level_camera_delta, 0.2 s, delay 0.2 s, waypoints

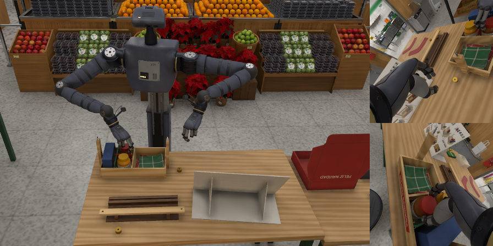R -304 1116 1416, 1 100 0, 78 -1 -62, 67, tips 15 6 124, 24 88 126, 7 87 125, -10 41 62, -22 40 56. L 47 1003 1365, 0 100 0, 55 0 83, 26, tips 15 -26 125, 24 -67 126, 6 -67 126, -10 -40 66, -21 -39 60. Base. Camera 1231, 1 56 83, 100 -2 0

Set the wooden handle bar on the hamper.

R500489500499500501501t500500500i500500500m500500500r500500503l500500502 L500500500500500500501t500500500i500499500m500500500r500500500l500500500 B500500501
